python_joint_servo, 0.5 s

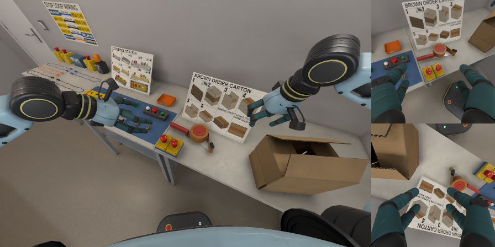R joints 113 83 -91 133 96 -96 -34, 384 -296 1171, 24 -2 -97, 10 100 1, 52, tips 18 -34 131, 19 34 131, -19 34 131, -19 -34 131. L joints 66 73 -53 133 92 -60 94, 436 125 1176, 40 -58 -71, -82 -57 1, 98, tips 18 58 131, 19 -57 131, -19 -57 131, -19 58 131. Torso joints 790. Base. Head -6 50. Camera 129 -9 1486, 64 -7 -77, -10 -99 0
right.servo_j([1.977, 1.446, -1.582, 2.313, 1.675, -1.683, -0.601])
right.gripper.move(0.052)
right.move_thumb(0.018, -0.034, 0.131)
right.move_index(0.019, 0.034, 0.131)
right.move_middle(-0.019, 0.034, 0.131)
right.move_ring(-0.019, -0.034, 0.131)
left.servo_j([1.157, 1.272, -0.930, 2.329, 1.605, -1.045, 1.643])
left.gripper.move(0.098)
left.move_thumb(0.018, 0.058, 0.131)
left.move_index(0.019, -0.057, 0.131)
left.move_middle(-0.019, -0.057, 0.131)
left.move_ring(-0.019, 0.058, 0.131)
torso.move(0.790)
base.move(0.000, 0.000, 0.000)
head.move(-0.105, 0.872)

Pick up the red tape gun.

right.servo_j([1.876, 1.167, -1.643, 2.140, 1.650, -1.649, -0.125])
left.servo_j([1.158, 1.273, -0.930, 2.331, 1.605, -1.045, 1.644])
left.move_thumb(0.018, 0.057, 0.132)
left.move_middle(-0.019, -0.058, 0.131)
